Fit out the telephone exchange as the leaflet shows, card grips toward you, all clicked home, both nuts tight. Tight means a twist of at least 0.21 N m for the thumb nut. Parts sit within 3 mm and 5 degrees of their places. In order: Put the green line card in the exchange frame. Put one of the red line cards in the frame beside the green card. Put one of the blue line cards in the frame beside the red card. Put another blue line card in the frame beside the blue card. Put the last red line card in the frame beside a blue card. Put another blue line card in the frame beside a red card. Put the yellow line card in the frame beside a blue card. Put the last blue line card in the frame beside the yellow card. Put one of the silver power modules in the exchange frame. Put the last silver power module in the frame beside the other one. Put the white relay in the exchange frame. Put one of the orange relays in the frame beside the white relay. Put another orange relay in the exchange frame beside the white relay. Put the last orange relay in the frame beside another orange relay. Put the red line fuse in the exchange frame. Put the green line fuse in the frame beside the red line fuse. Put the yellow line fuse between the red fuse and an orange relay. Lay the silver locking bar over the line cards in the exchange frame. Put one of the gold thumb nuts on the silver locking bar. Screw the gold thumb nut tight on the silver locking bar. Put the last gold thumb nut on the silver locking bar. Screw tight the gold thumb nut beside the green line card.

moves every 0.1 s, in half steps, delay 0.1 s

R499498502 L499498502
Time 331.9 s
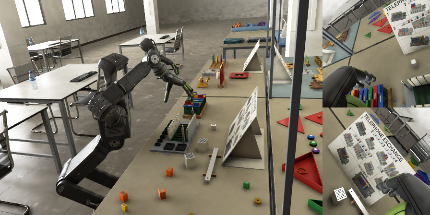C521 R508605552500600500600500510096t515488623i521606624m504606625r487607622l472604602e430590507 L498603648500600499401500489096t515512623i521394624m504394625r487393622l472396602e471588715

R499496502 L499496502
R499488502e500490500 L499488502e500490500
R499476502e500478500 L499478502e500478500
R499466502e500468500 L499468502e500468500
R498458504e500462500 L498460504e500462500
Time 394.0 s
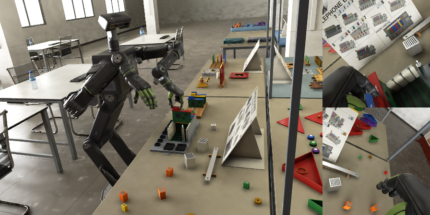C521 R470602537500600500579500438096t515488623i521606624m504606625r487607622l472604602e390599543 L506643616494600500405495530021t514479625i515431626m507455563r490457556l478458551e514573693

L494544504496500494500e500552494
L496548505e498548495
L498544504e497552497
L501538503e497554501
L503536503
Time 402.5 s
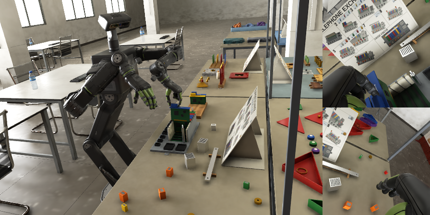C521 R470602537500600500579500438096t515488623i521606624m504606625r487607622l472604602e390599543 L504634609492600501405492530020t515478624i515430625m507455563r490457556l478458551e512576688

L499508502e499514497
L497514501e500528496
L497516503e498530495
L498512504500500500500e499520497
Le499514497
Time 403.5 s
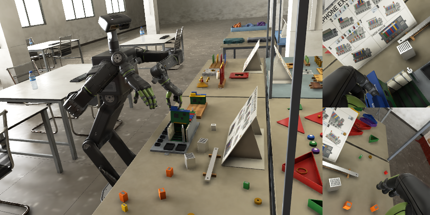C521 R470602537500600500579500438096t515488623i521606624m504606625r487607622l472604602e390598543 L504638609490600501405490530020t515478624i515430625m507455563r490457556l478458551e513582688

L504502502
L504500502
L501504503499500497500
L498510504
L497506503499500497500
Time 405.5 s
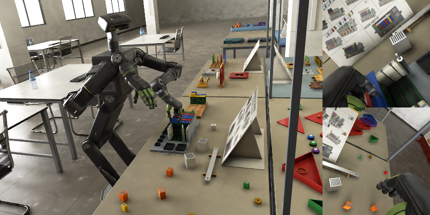C521 R470602538500600500579500438096t515488623i521606624m504606625r487607622l472604602e390598543 L503657609496600499405497531022t515481624i515433624m507455563r490457556l478458551e509605689

hold
L502510505t501488498i501506499
L500504504t500496500i500502500
L500500504t500501500i500499500
L500494504501500503500t500503500i500496500
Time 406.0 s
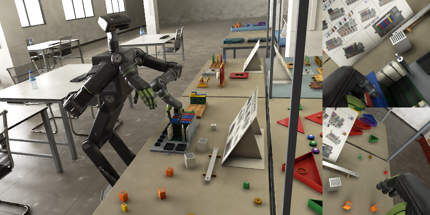C521 R470602537500600500579500438096t515488623i521606624m504606625r487607622l472604602e390598543 L503657609496600500405496531024t515483624i515433624m507455563r490457556l478458551e509605689

L500484504t500504500i500494500
L500472506t500507500i500489501m500501505r500502503l501502502
L504460521t500505500i500490501m500501506r500501503l500501503
L511456540t500501500m500500506r500502506l500502506
L521470569m499500506r500501503l500501503e528482557
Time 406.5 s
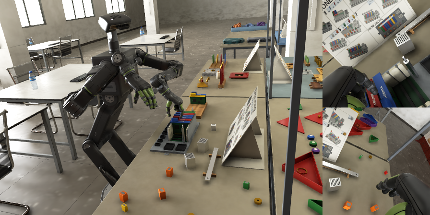C521 R470602537500600500579500438096t515488623i521606624m504606625r487607622l472604602e390598543 L505648615495600500405495531036t515489624i515420625m507456569r490459561l478460556e512602693

L526490593i500499500m499501505
L530500604r500500502l501500502
L530502604m500500502
L531500602r500500502e513494603
L531500602r500500502l500500502e505490606
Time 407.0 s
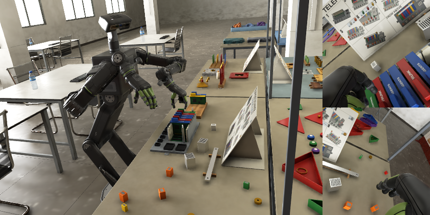C521 R470602537500600500579500438096t515488623i521606624m504606625r487607622l472604602e390599543 L513648640495600499405495531035t515488624i515419625m506456574r490459563l479461558e518601721

L531502602r500500502e496488607
L529502601e488488610
L531502602r500501501e478486608
L531502602e468484610
L530502604e458484610
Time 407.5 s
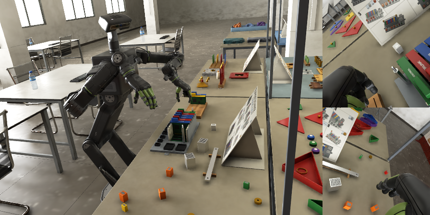C521 R470602537500600500579500438096t515488623i521606624m504606625r487607622l472604602e390599543 L522649668495600500405495531035t515488624i515419625m506456574r490460566l478461559e514597752

L530502604501500498500e450480609
L531502602
L533500603
L531500602
L531500602
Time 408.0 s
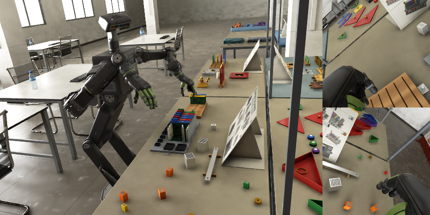C521 R470602537500600500579500438096t515488623i521606624m504606625r487607622l472604602e390599543 L531650698496600500405496531035t515488624i515419625m506456574r490460566l479461559e496592779

L533500603
L533502601
L529514595
L524526582
L513538551
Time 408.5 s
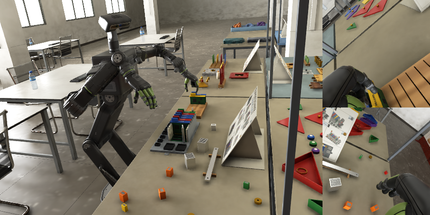C521 R470602538500600500579500438096t515488623i521606624m504606625r487607622l472604602e390599543 L539654723496600500405496531035t515488624i515419625m506456574r490460566l479461559e478586793

L505542519
L500528504
L500508500
hold
hold
hold
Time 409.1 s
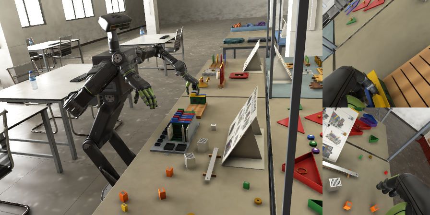C521 R470602538500600500579500438096t515488623i521606624m504606625r487607622l472604602e390599543 L539659724496600500405496531035t515488624i515419625m506456574r490460566l479461559e478587793

hold
L498498499
L499498497
hold
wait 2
Lt500488500i500512500
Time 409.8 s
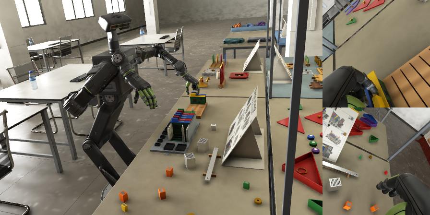C521 R470602538500600500579500438096t515488623i521606624m504606625r487607622l472604602e390599543 L540659724496600500405496531035t515488624i515419625m506456574r490460566l479461559e478587793

hold
Lt500489500i500510500
Lt501498499i501503499m500500499
Lt501494498i501507498m500500497r500499498l500500498
Lt501489497i501511497r500500497l501500497
L499480502i501510498m500500497r500500497
L497448501t500488498i501512498m500500497r500500497l501499497
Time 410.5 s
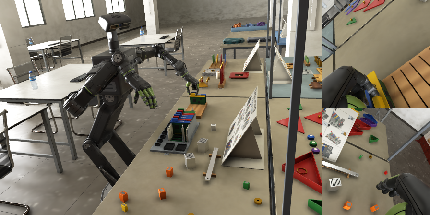C521 R470602538500600500579500438096t515488623i521606624m504606625r487607622l472604602e390599543 L539659724495600500405496531020t515478624i515429625m506456571r490460563l479461557e478587793

L497418501m500500497r500500497
L497400501t501489498m500500497r500500497l500500498
L491402481m500500497r500500497l500500498
L483420452
L476444423m500500497r500499498l500499498e559498468
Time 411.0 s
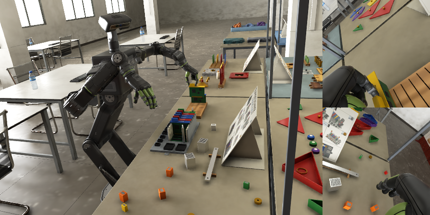C521 R470602538500600500579500438096t515488623i521606624m504606625r487607622l472604602e390599543 L538637721496600500405496531020t515478624i515430625m506456566r490460559l479460554e478584793

L472466406e577498452
L469478400
L465482398499500502500m500499498r499499498l500499499
L465480398
L465482398
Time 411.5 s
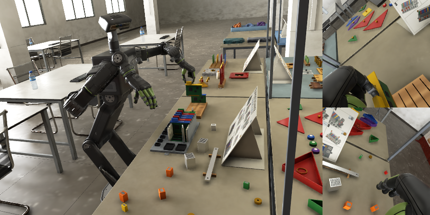C521 R470602537500600500579500438096t515488623i521606624m504606625r487607622l472604602e390599543 L530628692495600500405495531020t515478624i515430625m506455563r490458556l478458551e500584776

L465484398r500498499e575492395
L465484398e566488389
L467486399499500502500e555490384
L467488399e544494380
L469488400e534492380
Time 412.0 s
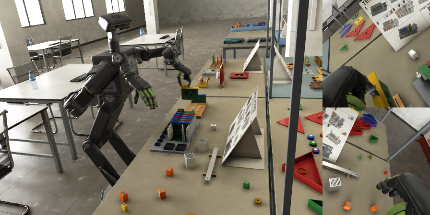C521 R470602537500600500579500438096t515488623i521606624m504606625r487607622l472604602e390599543 L522625666494600500405494531020t515478624i515430625m506455563r490457556l478458551e517582745

L468492402500500500500e521492379
L466494401e512496379
L464496400e502498382
L464496400e493498388
L466498401e485496392
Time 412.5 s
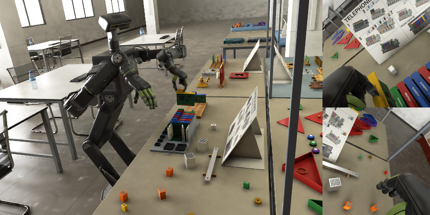C521 R470602537500600500579500438096t515488623i521606624m504606625r487607622l472604602e390599543 L513624637494600501405494531020t515478624i515430625m506455563r490457556l478458551e520581713

L466498401497500501500e477498395
L465496398e470490401
L465504403e463474404
L469510409500500500500e458478410
L476520433e465502433
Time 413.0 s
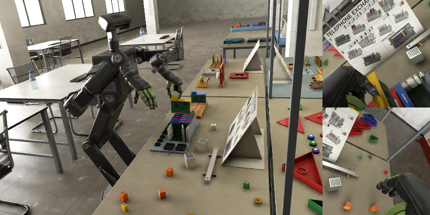C521 R470602537500600500579500438096t515488623i521606624m504606625r487607622l472604602e390599543 L503625607493600501405493530020t515478624i515430625m506455563r490457556l478458551e511577686

L487536469e483520469
L498538495e497524492
L502526505t500489498i502512497e499518502
L502510505e500506500
L498504504e499504497
